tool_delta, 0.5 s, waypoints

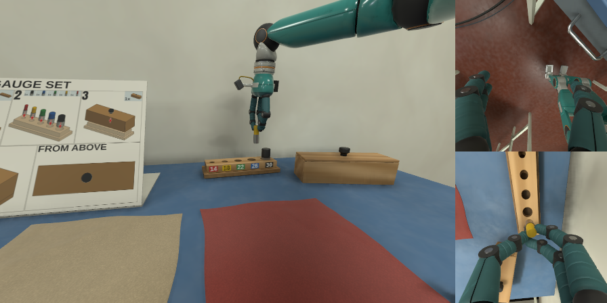R 97 60 552, -4 100 5, -19 -5 98, 0, tips 0 -11 144, 12 13 147, -12 -3 143. L -392 148 -220, 0 100 0, 70 0 72, 126, tips 0 75 145, 12 -74 147, -12 -74 147. Base. Head -46 14. Camera 1065, 0 25 97, 100 0 0

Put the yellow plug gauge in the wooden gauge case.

R591494520500500500500t500511495i500483492m500496498 L500500500 B500500500
